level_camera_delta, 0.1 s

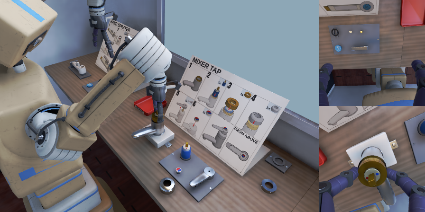R -5 562 662, 0 100 0, 21 0 -98, 39, tips 0 -27 146, 0 28 146. L -247 407 929, 0 100 0, 64 0 -77, 126, tips 0 75 146, 0 -74 147. Base. Camera 677, 0 62 79, 100 0 0

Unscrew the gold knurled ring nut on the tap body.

R499497499500448500485t500535483i500452474 L500500500500500500500 B500500500
